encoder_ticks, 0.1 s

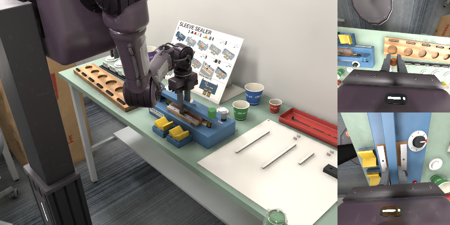R joints 9 -7 -35 78 44 -89 85, 443 -23 98, 0 0 -100, 100 -6 0, 22. L joints 63 72 -79 121 -81 -14 134, 358 294 248, 0 0 -100, 5 100 0, 17. Torso joints 947. Base. Camera -369 -870 779, 56 65 -52, 73 -68 -6
2152,1967,1654,2931,2550,1037,3011,22,2761,2871,1155,3426,1122,1885,3569,17,947,0,0,2048

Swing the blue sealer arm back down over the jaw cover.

2155,1967,1649,2930,2552,1035,3014,0,2761,2872,1155,3426,1122,1885,3569,0,948,0,0,2048
